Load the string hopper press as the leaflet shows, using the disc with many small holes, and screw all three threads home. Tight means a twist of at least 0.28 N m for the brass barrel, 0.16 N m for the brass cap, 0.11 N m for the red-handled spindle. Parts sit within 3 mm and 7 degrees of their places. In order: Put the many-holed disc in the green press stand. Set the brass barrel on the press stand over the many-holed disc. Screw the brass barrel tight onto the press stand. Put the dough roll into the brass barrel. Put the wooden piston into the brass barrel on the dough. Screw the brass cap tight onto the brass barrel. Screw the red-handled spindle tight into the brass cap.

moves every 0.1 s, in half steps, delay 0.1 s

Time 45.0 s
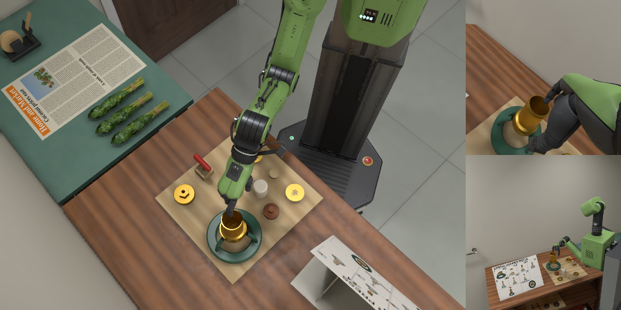C565 R494762347503599489442493419048t514504624i515589626m506543569r490540561e525755432

R538566561505488504500m500500503
R533576553505488502500t500501500r500500501
R531576547509490500500r500500501
R528570542511492499500
R521560532509494500500
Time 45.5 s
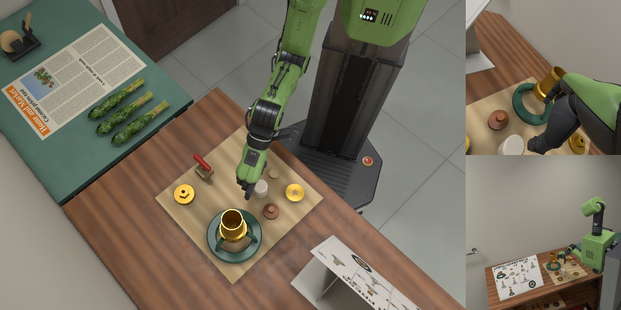C565 R503778364500600495452496412047t515504624i515589626m506543574r490540566e535759452

R514550524506496499500
R510534515
R506522508
R503510505
R501504502
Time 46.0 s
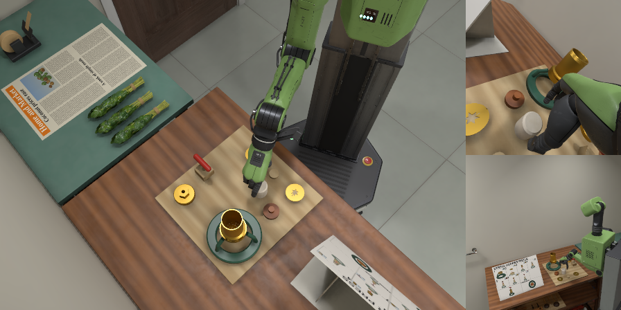C565 R507789369501600499455500411047t515504624i515589626m506543574r490540566e539760458

hold
hold
hold
hold
R501510497t500501500
R501522497t500508500i500493500m500500499r500500499
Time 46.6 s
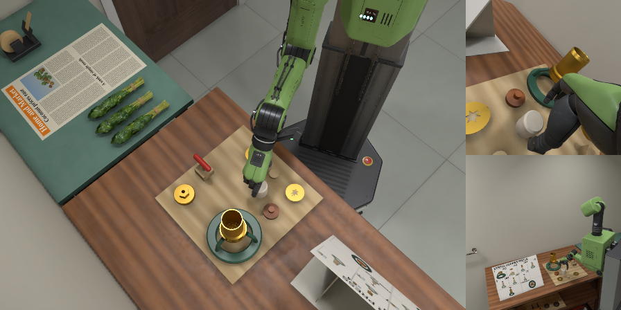C565 R507790370501600499455500411047t515504624i515589626m506543574r490540566e539760459

R501528497t500503500i500498500m500501500r500500501
R500526500t500507500i500494500r500500499
R500522500t500499500i500500499m500500501r500500501
R500514500t500499500i500500499
R500508500i500502500
